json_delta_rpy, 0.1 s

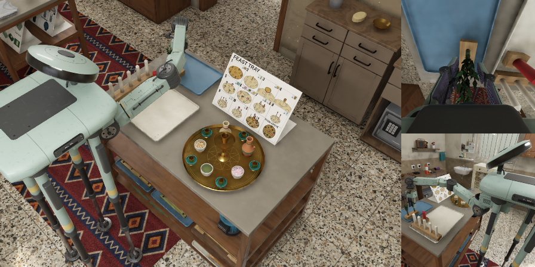R 857 186 916, -2 13 -99, -99 -14 0, 39. Base. Camera -315 -1086 2377, 46 43 -78, 69 -73 1

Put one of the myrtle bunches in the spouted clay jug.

{"arm": {"grip": 0.24}}
